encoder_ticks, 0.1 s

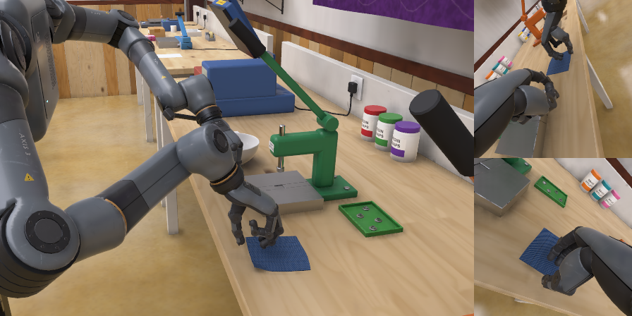R joints 10 51 -42 124 13 -77 67, 485 -195 35, -8 1 -100, 99 -15 -8, 28, tips 17 25 123, 26 69 124, 6 69 124, -13 40 67. L joints 59 64 -86 123 51 -27 21, 479 30 70, 4 -10 -99, -42 90 -11, 0, tips 35 -77 94, 30 -110 120, 6 -40 65, -13 -37 60. Torso joints 768. Camera 257 -935 524, 24 89 -38, 97 -26 0
2161,2634,1566,3464,2199,1171,2811,28,17,25,123,26,69,124,6,69,124,-13,40,67,2716,2780,1070,3445,2631,1741,2285,0,35,-77,94,30,-110,120,6,-40,65,-13,-37,60,768

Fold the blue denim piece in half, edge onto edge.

2159,2631,1562,3456,2192,1178,2812,28,17,25,123,25,69,125,6,69,124,-13,40,67,2716,2780,1070,3445,2631,1741,2285,0,35,-77,95,29,-110,120,6,-40,65,-13,-37,60,768
